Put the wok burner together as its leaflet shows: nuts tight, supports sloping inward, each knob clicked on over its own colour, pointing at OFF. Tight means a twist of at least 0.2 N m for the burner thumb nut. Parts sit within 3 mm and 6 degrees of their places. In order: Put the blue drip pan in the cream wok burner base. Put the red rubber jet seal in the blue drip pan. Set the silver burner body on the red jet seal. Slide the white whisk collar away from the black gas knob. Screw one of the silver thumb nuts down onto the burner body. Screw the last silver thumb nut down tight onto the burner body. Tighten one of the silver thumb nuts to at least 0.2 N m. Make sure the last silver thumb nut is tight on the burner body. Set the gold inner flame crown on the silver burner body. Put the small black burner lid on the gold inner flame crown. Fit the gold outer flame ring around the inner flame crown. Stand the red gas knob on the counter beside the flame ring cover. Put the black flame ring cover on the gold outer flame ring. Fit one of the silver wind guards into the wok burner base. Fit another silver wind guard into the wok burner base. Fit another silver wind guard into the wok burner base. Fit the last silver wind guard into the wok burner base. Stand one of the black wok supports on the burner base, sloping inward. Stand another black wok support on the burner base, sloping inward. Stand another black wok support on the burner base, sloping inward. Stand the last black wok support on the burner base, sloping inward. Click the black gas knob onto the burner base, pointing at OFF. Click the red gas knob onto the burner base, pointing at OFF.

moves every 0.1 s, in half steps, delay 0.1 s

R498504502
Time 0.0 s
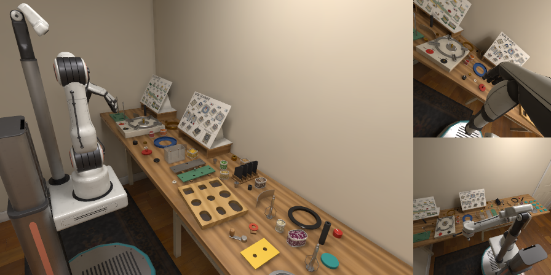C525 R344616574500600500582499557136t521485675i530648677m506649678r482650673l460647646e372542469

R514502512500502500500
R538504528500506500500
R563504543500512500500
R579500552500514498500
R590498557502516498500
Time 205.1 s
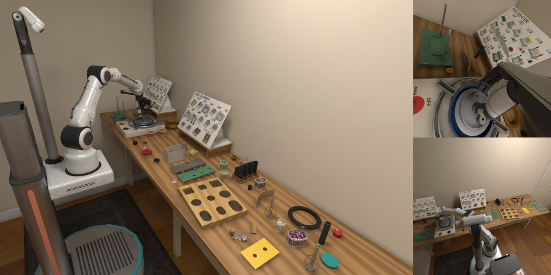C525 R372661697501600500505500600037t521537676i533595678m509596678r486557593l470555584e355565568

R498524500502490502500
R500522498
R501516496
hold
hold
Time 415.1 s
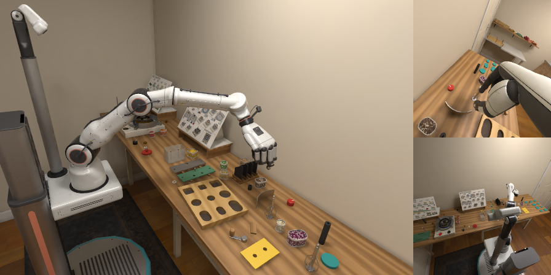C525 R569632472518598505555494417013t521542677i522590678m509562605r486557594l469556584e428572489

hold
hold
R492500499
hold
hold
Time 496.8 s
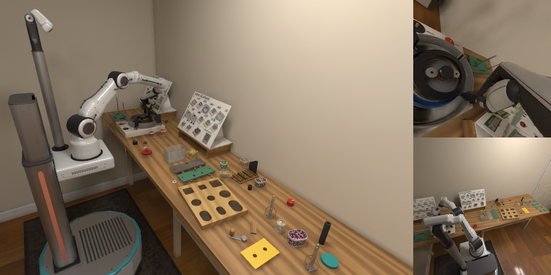C525 R382657719499593537402492517000t522553676i523577679m509564589r486561579l469559572e365577607

Rt502515495i503484494
Rt500499500i500499500
R499498496i500501500
R499496496t500499500i500501500
R500496498t501499499i500502499
R500490498t500498500i499502500
R500474498t500492500i499510499m500498506r500498505l501498504
R497454496m500499506l500498505
R497448496t500496500m500499511r500498509l501498508
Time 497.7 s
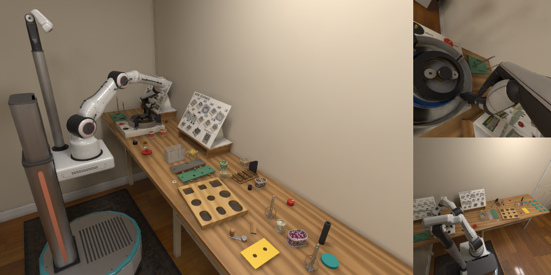C525 R382654719499593537402492517003t522549676i522582678m509563591r486560581l469558573e365577606

R497456496i499502500m500500506r500498507l501499506
R500474498m499502505r500500505l500500504
Rm499500503r500500503l500500502
Rm500500503r500500503l500500502
Rm500500503
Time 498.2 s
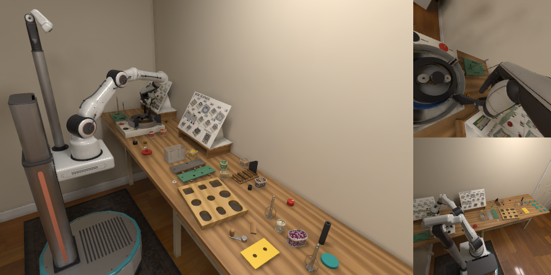C525 R381644719499593537402492517010t522544676i522589678m509563601r486558591l469556582e364575605

R501496496t499502500m500499503r500499502l501499502
R508484486500506500500t500502500i500499500
R519474472498512502500t500509498i501492498m500499498r500500498l501500498
R535480449496522503500t500499500i500501500m500500501r499500500l501500500
R550494432496532503500t501505499i501495499m500500499r500500499l500500499
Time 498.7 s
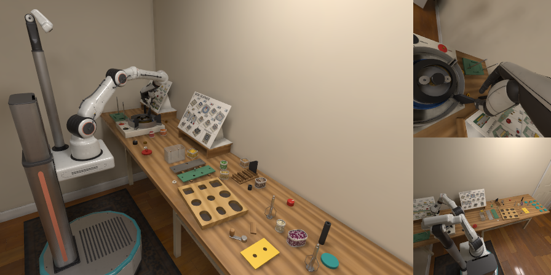C525 R383641717500593537403492521005t522548676i522586677m509561604r486557593l470555584e364572603

R555500423496536503500t500496501i500503501m500500502r500500501l500500502
R555500423494536503500t500502500i500499500m499500500l500500501
R553498425494536503500t500508498i500493498m500500496r500501497l500501497
R554498427494536503500t500499500i499501500m500501500r500500501l501500500
R555500425494536503500t499495501i499503501m500500502l501500501
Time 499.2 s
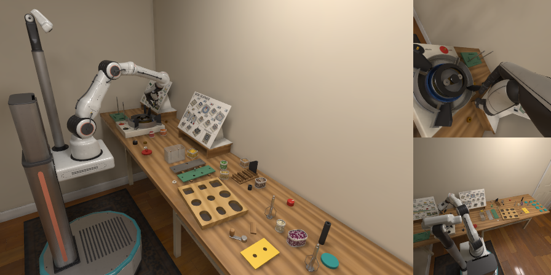C525 R398641697508594532415490552000t522551675i523583677m509561603r486557592l470556583e361558586

R553502425494536503500i499505502r500500502
R553500425494534503500t500497501l500500501
R555500425494536503500
R556502427494536503500
R556502427493536503500
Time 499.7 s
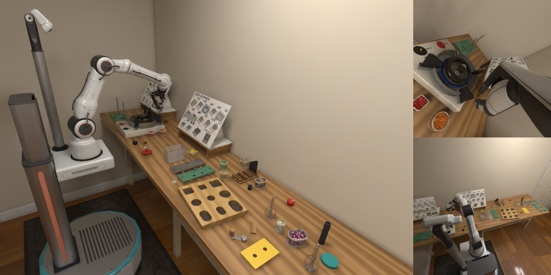C525 R414641677514596524439490578007t521546677i522587678m509561605r486557594l470556585e358551572

R556500427492536501500
R557496426494536501500
R556496427494534503500
R557500424494536503500
R556502427496536503500
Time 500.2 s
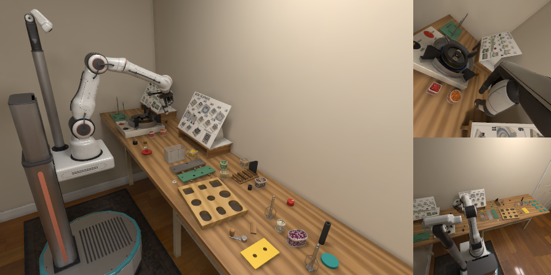C525 R429640657516598514469492595007t521546677i522587678m509561605r486557594l470556585e354547563

R554502427496536503500
R556500427497536505500
R557498426499536504500
R559498426500536502500
R555506425499534504500
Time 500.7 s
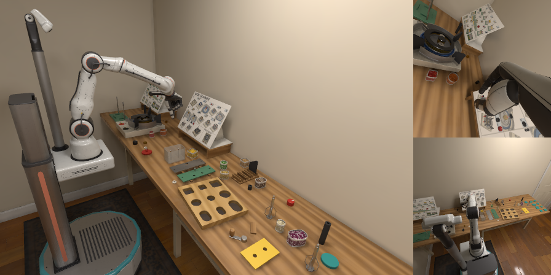C525 R445639637515599507504492600007t521546677i522587678m509561605r486557594l470556585e352546556

R559502424501536504500
R553508425499536506500
R556508427499536504500
R555512425501536504500
R556514427500536502500
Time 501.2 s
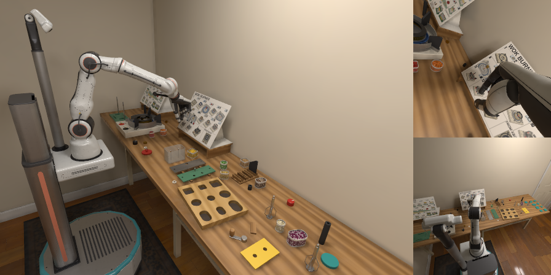C525 R461638616510599504538493592007t521546677i522587678m509561605r486557594l470556585e353546553

R556514427498536502500
R559514426499536504500
R559514426499536504500
R557512426499536504500
R554516427501534504500
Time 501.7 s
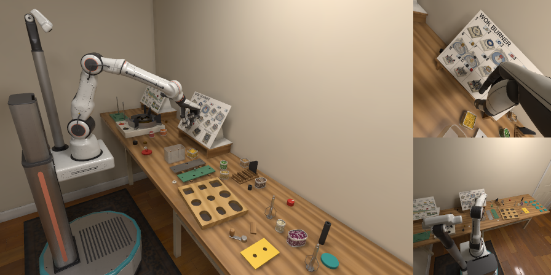C525 R478639594505600502570495572007t521546677i522587678m509561605r486557594l470556585e359547550

R551530434500532502500
R543548447498526502500
R525556471498516500500
R506554491
R496538501
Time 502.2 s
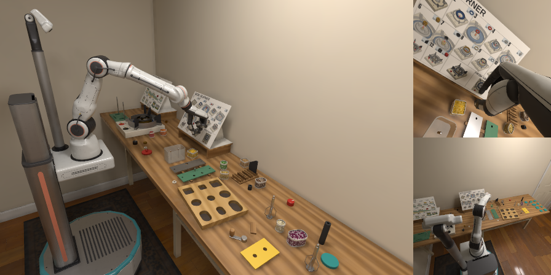C525 R489645580502600502584497554007t521546677i522587678m509561605r486557594l470556585e365550548

hold
hold
hold
hold
hold
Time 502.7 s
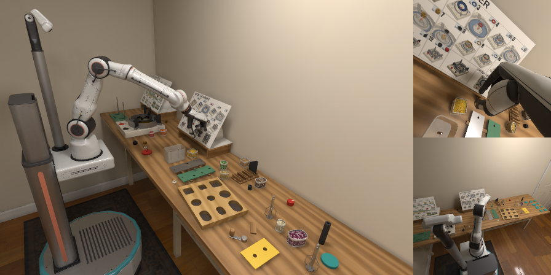C525 R489650580503600502584497554007t521546677i522587678m509561605r486557594l470556585e366550549

R498504500
R498504502
hold
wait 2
B500498500
B500490500
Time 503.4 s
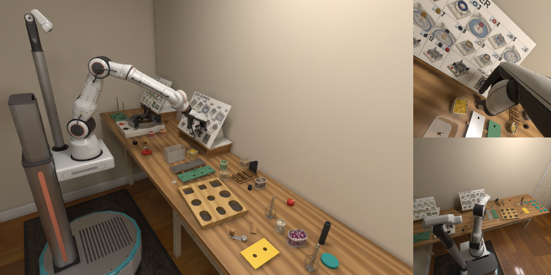C525 R489651581503600501584497554007t521546677i522587678m509561605r486557594l470556585e367550549

B500479500
B499469500
B499460500
B499451500
B499443500
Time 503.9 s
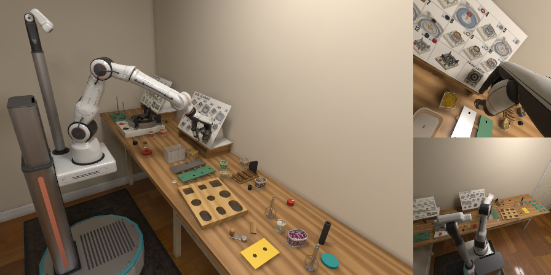C525 R497650568503600501584496554007t521546677i522587678m509561605r486557594l470556585e374550538

R499502496 B499439500
B499435501
B499433501
B498434500
B498436500
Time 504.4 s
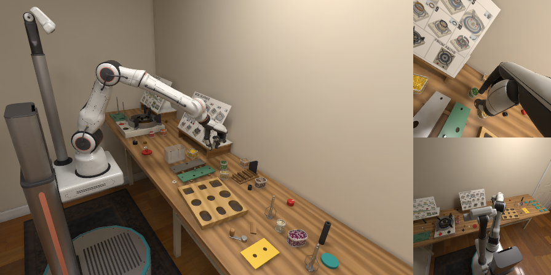C525 R517650540503600501584497554007t521546677i522587678m509561605r486557594l470556585e393550510

B499440500
B499445500
B499451499
B499460500
B500472501
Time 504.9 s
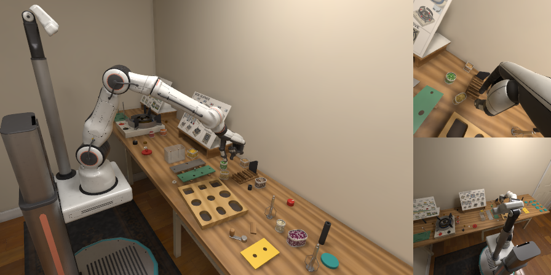C525 R535651513503600503584496554007t521546677i522587678m509561605r486557594l470556585e409549484

B500481500
B500490500
hold
hold
hold
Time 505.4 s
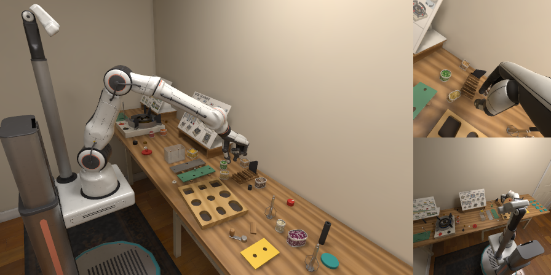C525 R538650509503600502584496554007t521546677i522587678m509561605r486557594l470556585e413549477

hold
hold
hold
R517500517
R539500533
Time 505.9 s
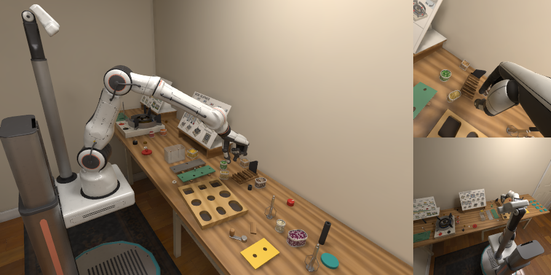C525 R539650510503600502584496554007t521546677i522587678m509561605r486557594l470556585e414550478

R560500550
R572500558
R578502561
R578504561
R576502557
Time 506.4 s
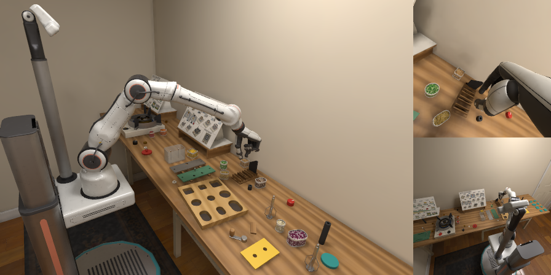C525 R560651524502600501584498554007t521546677i522587678m509561605r486557594l470556585e432561485

R567500553
R551500543
R537502534
R522514522
R510526512
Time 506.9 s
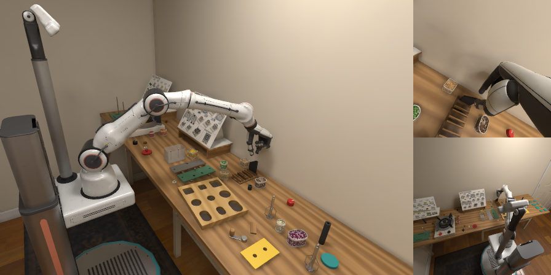C525 R573651534502600501584498554007t521546677i522587678m509561605r486557594l470556585e444572490

R501522504
R496508501
hold
hold
hold
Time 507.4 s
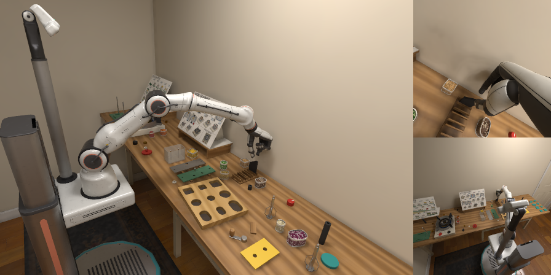C525 R574655535503600502584497554007t521546677i522587678m509561605r486557594l470556585e445574490

hold
hold
R494500503
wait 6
R496520499
R496538499
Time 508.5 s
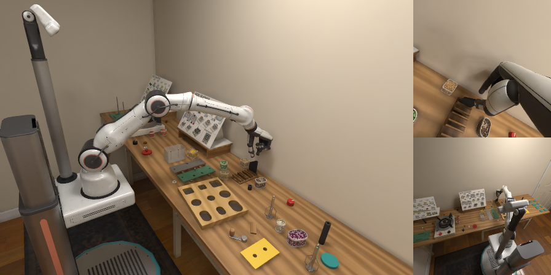C525 R574655535503600502584496554007t521546677i522587678m509561605r486557594l470556585e445574490

R496550499500498500500
R496544499
R496538501
R494532503
R494522503
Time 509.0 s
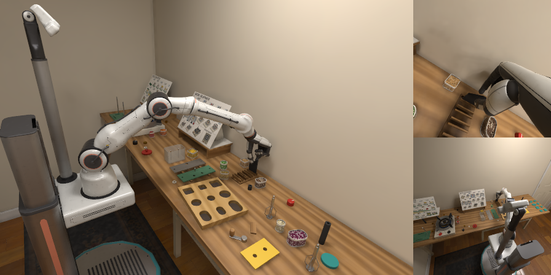C525 R574665535503600502583496555007t521546677i522587678m509561605r486557594l470556585e447577490

hold
hold
hold
Rt500503500i500497500
Rt500506500i501495500
Ri501495500
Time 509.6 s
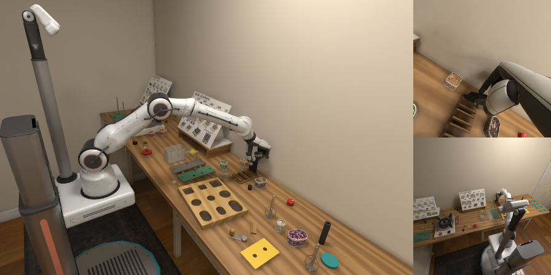C525 R574668535503600502583496555006t521547677i522586678m509561605r486557594l470556585e448577491

Rt500505500i501495500
Rt500504500i500495500
Rt500504500i500495500
Rt500503499i500496499
Rt501509496i502491496m500500497r500500497l500500497
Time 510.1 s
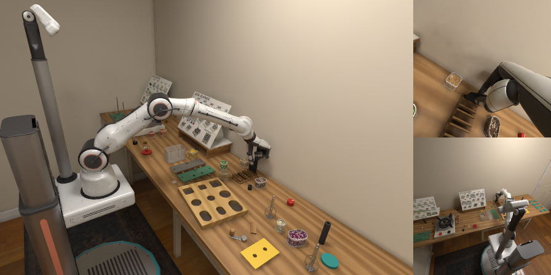C525 R574668535503600502583496555000t521553677i523580679m509561605r486557594l470556585e447577491

Rt502516494i503485494m500499495r500500496l501500496
Rt502517494i503484494m500500495r500500496l501501496
Rm500500495r500500496l501501496
Ri502484494m500500495r500500496
Rm500500496r500501496l500501497
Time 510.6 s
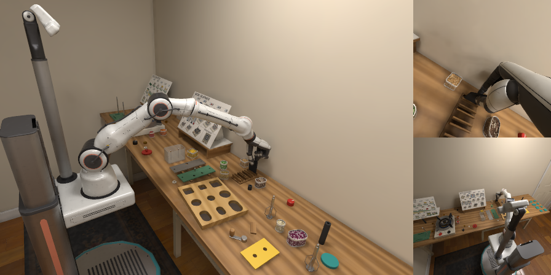C525 R574668535503600502583496555000t522555676i524578678m509562599r486557589l470557580e448577491

R496488501m500500496r500501496l500501497
R496468501m500500496r500501496l500501497
R498452500m500500496r499501496l500501497
R496446499m500501496r499501497l500501497
R496448499
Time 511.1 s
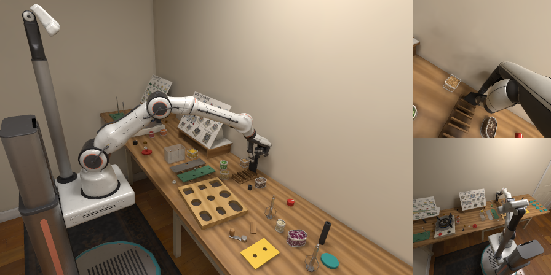C525 R574663535504600502583496555000t522555676i523578678m509562593r486558582l469558575e446576490

R496446501m500502498r500502498
R496450503
R496452503
R496452501
R494450501
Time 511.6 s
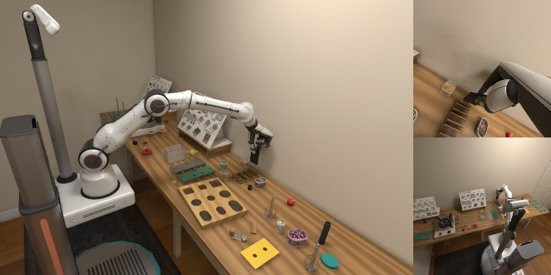C525 R574649535503600502583496555000t522555676i523578678m509564590r486560580l469559573e445573490

R494448501
R494450501
R494452501498502500500
R492450501
R488450502500504500500
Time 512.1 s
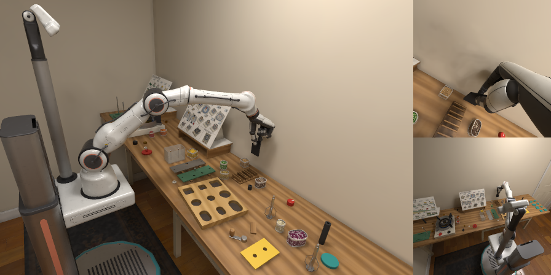C525 R574635535504600501584496555000t522555676i523578678m509564590r486560580l469559573e443572490

R486450503500506500500
R482452501500510500500
R476456500500514500500
R472464501500516500500
R470470502500518500500
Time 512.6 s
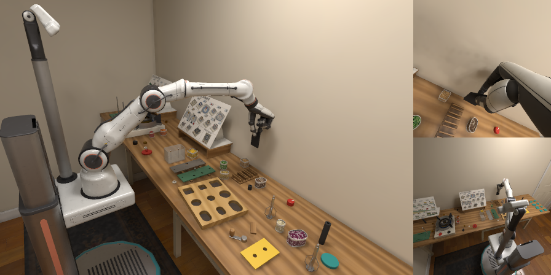C525 R571622535504600502588496548000t522555676i523578678m509564590r486560580l469559573e439568490

R466480502498522500500
R462486501498526500500
R454492503498530500500
R449498499498534500500
R445500502498536498500
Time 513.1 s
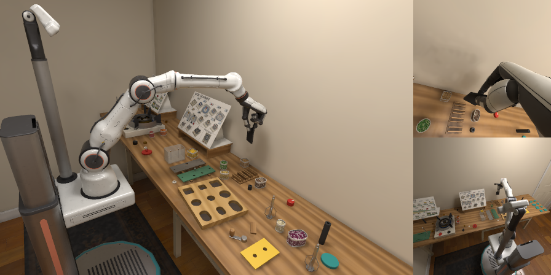C525 R562617535504600501596496527000t522555676i523578678m509564590r486560580l469559573e428559490

R443500500498538500500
R443500502498538500500
R443502502496538501500
R444502504496538503500
R446500504498538502500
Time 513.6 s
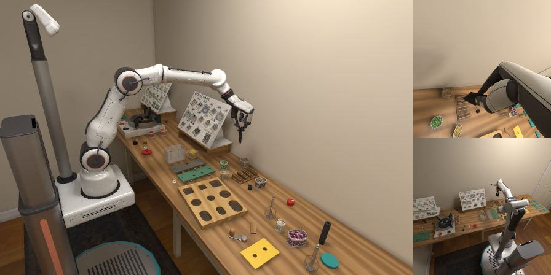C525 R548617535505600500599495492000t522555676i523578678m509564590r486560580l469559573e415552491

R445500502498538502500
R443502502496538503500
R444504504496538503500
R446502504498538502500
R445502502498538502500
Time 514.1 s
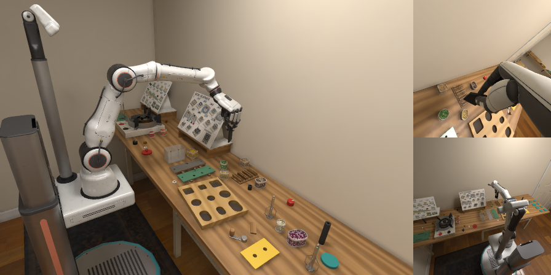C525 R534617535506600499590494457000t522555676i523578678m509564590r486560580l469559573e409550493

R443504500497538505500
R443504502497536505500
R445504502499538504500
R445502502498538502500
R445500502497538505500
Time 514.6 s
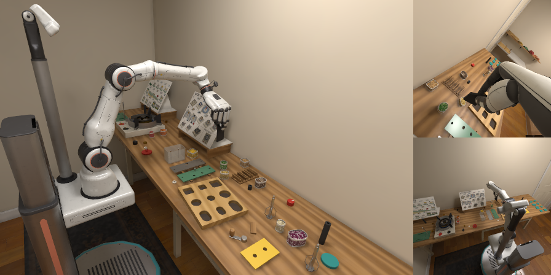C525 R520617535505600498569495428000t522555676i523578678m509564590r486560580l469559573e407550496

R445500500497538505500
R447502502499536504500
R447502502499538504500
R448502504499538504500
R446502504499538504500
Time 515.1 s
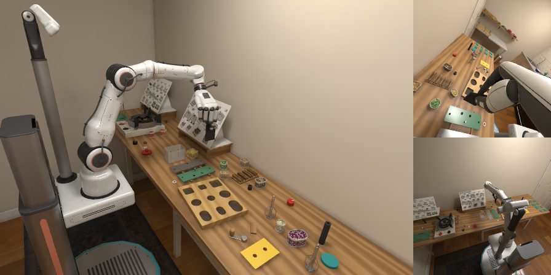C525 R507617534504600496539495408000t522555676i523578678m509564590r486560580l469559573e407551499

R445502502498538502500
R445502502498538502500
R446502504499538504500
R448502504499538504500
R450502503499536504500
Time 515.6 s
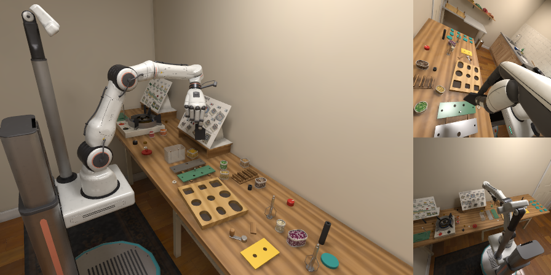C525 R493616534502600495504495400000t521555676i523578678m509564590r486560580l469559573e408552502

R456502504499532504500
R466504504501524504500
R478504504501516504500
R488502502
hold
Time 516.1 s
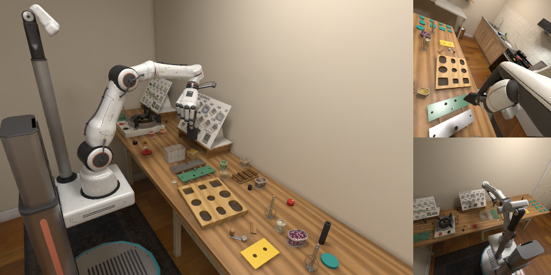C525 R483617534500600495479495402000t521555676i523578678m509564590r486560580l469559573e408552503

hold
R496500503
B500501500
B500505500
B499511500
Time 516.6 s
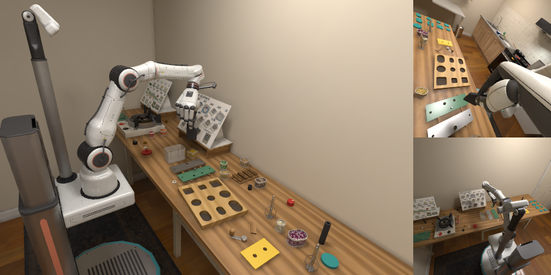C525 R483617535499600495478495403000t521555676i523578678m509564590r486560580l469559573e408553503

B498516500
B498521500
B498527500
B497532500
B497538500
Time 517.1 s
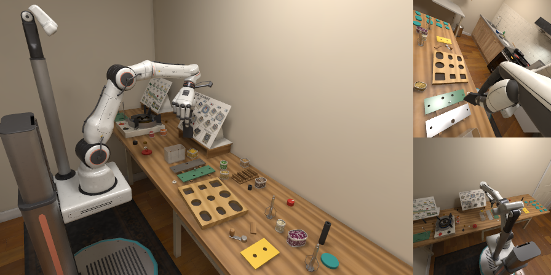C525 R477617542499600495478495403000t521555676i523578678m509564590r486560580l469559573e402553510

B497542499
B496546499
B495555499
B495561501
R512506486500500500500 B495560500
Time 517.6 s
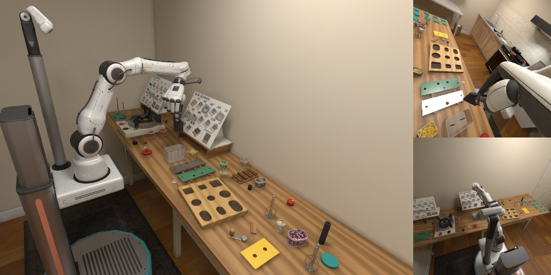C525 R460616562499600494478494403000t521555676i523578678m509564590r486560580l469559573e387552527

B495559500
B494561500
B494564500
B494567499
B494569499
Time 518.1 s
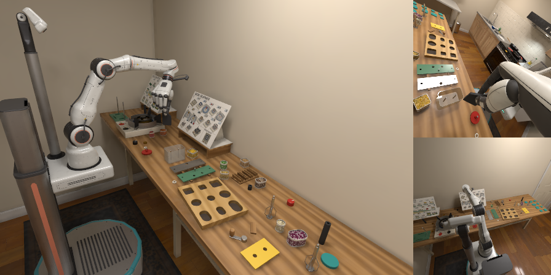C525 R439617587499600494478494403000t521555676i523578678m509564590r486560580l469559573e365552553

B494571500
B494572500
B494573500
R497500496 B494574500
B494574499
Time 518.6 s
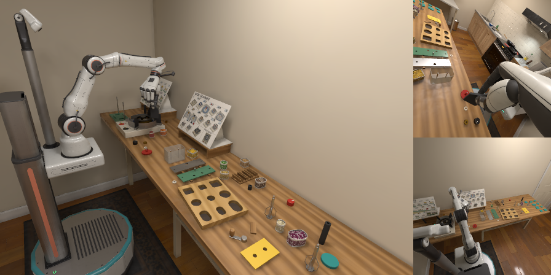C525 R414617617499600494478494403000t521555676i523578678m509564590r486560580l469559573e340552583

B494574499
B493572500
B493570500
B494567500
B495565499
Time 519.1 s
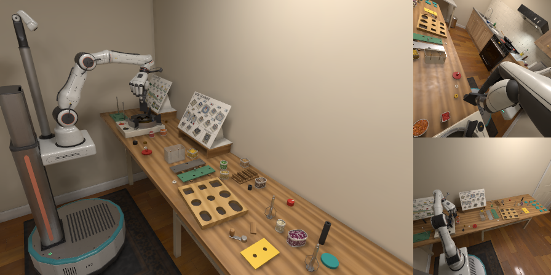C525 R388617647499600494478494403000t521555676i523578678m509564590r486560580l469559573e314552614

B495563499
B495560500
B495557500
B496552500
B496547500
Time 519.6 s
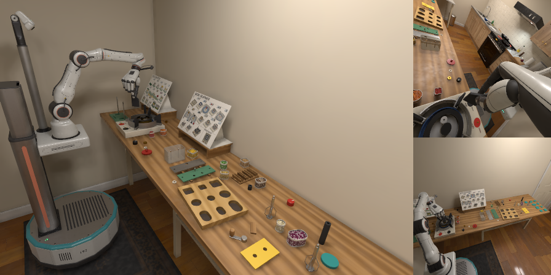C525 R366617673499600494478494403000t521555676i523578678m509564590r486560580l469559573e293552640

B496543500
B496539500
B497534500
B498529499
B498523499
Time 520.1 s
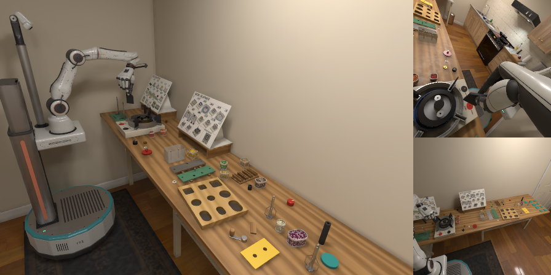C525 R352617690499600494478494403000t521555676i523578678m509564590r486560580l469559573e278552657

B498518500
B499513501
B500508500
hold
hold
